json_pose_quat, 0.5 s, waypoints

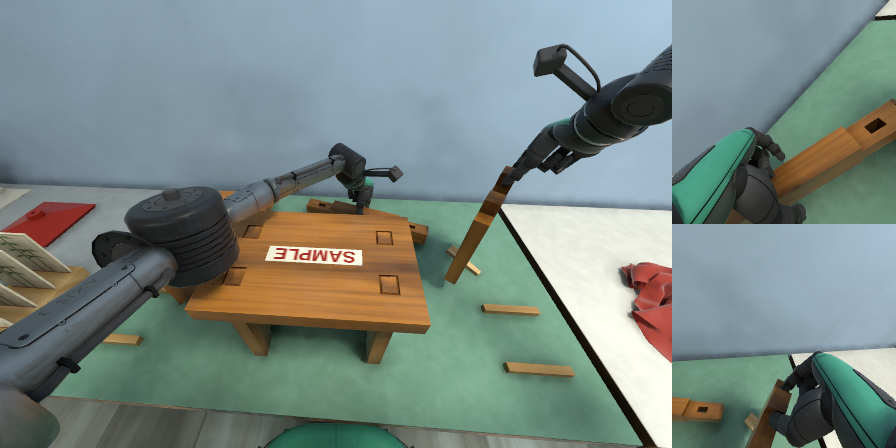R 512 -332 1080, 17 24 -96, 78 -63 -3, 13, tips 15 27 124, 15 66 125, 7 45 62, -10 43 56, -22 42 51. L 647 -81 869, -13 -3 -99, -93 35 11, 42, tips 15 -8 124, 15 -85 125, 7 -44 74, -10 -40 66, -21 -39 60. Base. Head 0 39. Camera 128 0 1329, 71 0 -70, 0 -100 0
{"right": {"position": [0.512, -0.332, 1.080], "rotation": [0.075, -0.894, -0.423, -0.129], "gripper": 0.013, "thumb": [0.015, 0.027, 0.124], "index": [0.015, 0.066, 0.125], "middle": [0.007, 0.045, 0.062], "ring": [-0.010, 0.043, 0.056], "little": [-0.022, 0.042, 0.051]}, "left": {"position": [0.647, -0.081, 0.869], "rotation": [0.062, 0.568, -0.820, -0.023], "gripper": 0.042, "thumb": [0.015, -0.008, 0.124], "index": [0.015, -0.085, 0.125], "middle": [0.007, -0.044, 0.074], "ring": [-0.010, -0.040, 0.066], "little": [-0.021, -0.039, 0.060]}, "base": [0.000, 0.000, 0.000], "head": [0.000, 0.682]}

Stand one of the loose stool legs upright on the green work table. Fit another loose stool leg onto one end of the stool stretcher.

{"right": {"position": [0.511, -0.332, 1.083], "rotation": [0.078, -0.893, -0.423, -0.129], "gripper": 0.000, "thumb": [0.021, 0.063, 0.108], "index": [0.021, 0.034, 0.112], "little": [-0.021, 0.042, 0.051]}, "left": {"position": [0.646, -0.080, 0.861], "rotation": [0.061, 0.568, -0.820, -0.022], "little": [-0.021, -0.039, 0.059]}}
